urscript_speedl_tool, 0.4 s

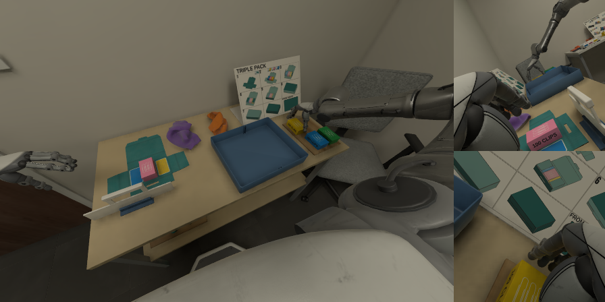R 378 539 634, 0 100 0, -36 0 93, 104, tips 9 -10 133, 25 112 135, 6 113 136, -11 113 132. L -549 437 240, 51 86 6, -77 49 -40, 104, tips 9 10 133, 25 -112 135, 6 -112 136, -11 -113 131. Base. Camera 589, 0 78 63, 100 0 0

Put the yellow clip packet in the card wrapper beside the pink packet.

speedl(in_tool([0.000, 0.000, 0.033, 0.00, 0.00, 0.00]), a=5) # right
rq_move(0) # right
set_thumb([0.000, 0.000, 0.000]) # right
set_index([0.000, 0.000, 0.000]) # right
set_middle([0.000, 0.000, 0.000]) # right
set_ring([0.000, 0.000, 0.000]) # right
speedl(in_tool([0.000, 0.000, 0.000, 0.00, 0.00, 0.00]), a=5) # left
rq_move(0) # left
set_thumb([0.000, 0.000, 0.000]) # left
set_index([0.000, 0.000, 0.000]) # left
set_middle([0.000, 0.000, 0.000]) # left
set_ring([0.000, 0.000, 0.000]) # left
set_base([0.000, 0.000, 0.000])
